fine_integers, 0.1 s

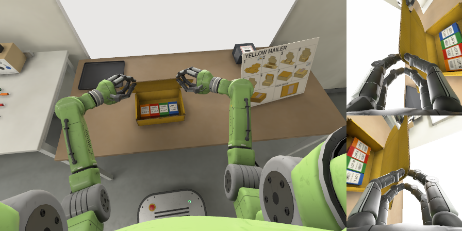R 595 -110 984, 63 71 -31, 44 1 90, 0, tips 19 -5 144, 18 7 145, -18 5 146, -18 -4 146. L 595 107 984, 64 -70 -31, -45 -1 -89, 0, tips 19 5 145, 18 -7 147, -18 -5 145, -18 4 146. Base. Camera 98 -9 1535, 49 -7 -87, -13 -99 0
59459,-11048,98411,11964,20507,16859,0,1929,-508,14370,1842,732,14504,-1842,456,14565,-1842,-442,14556,59517,10743,98401,-12228,20368,-16811,0,1934,540,14510,1842,-664,14686,-1842,-519,14514,-1842,379,14567,0,0,0

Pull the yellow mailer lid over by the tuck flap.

60580,-10991,98649,11805,20441,16866,0,1825,1786,12883,2042,-3449,11009,-1842,-3742,11068,-1842,3733,11169,60736,10787,98646,-12058,20260,-16882,0,1822,-2245,12714,2042,3909,10790,-1842,3463,11237,-1842,-3713,11179,10,11,2
